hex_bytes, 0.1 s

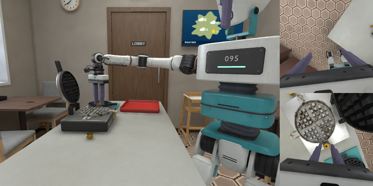R -241 200 898, 0 100 0, -81 0 59, 38. L 222 -97 282, 0 100 0, -67 0 74, 128. Base. Camera 290, 0 15 99, 100 -1 0

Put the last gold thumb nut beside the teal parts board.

804805800800800800FF3800800800800800800000800800800
